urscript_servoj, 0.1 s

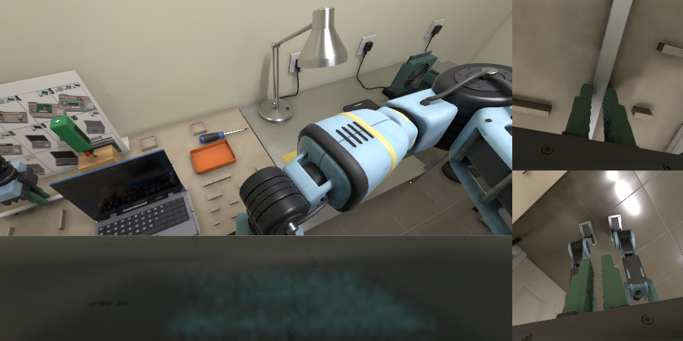R joints 100 13 -103 132 -100 81 -61, 227 -22 972, 0 0 -100, 0 -100 0, 11. L joints 92 69 -117 54 -69 59 -85, 403 670 850, 0 0 -100, 91 42 0, 14. Torso joints 503. Base. Head 0 54. Camera 106 0 1417, 58 0 -81, 0 -100 0
servoj([1.7506, 0.2354, -1.7943, 2.3004, -1.7409, 1.4137, -1.0599]) # right
rq_move(230) # right
servoj([1.5996, 1.1987, -2.0499, 0.9391, -1.2127, 1.0309, -1.4809]) # left
rq_move(223) # left
set_torso([0.503])
set_base([0.000, 0.000, 0.0000])
set_head([-0.0010, 0.9492])

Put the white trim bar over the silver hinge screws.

servoj([1.6029, 1.2005, -2.0501, 0.9419, -1.2153, 1.0331, -1.4790]) # left
rq_move(255) # left
set_head([-0.0021, 0.9492])
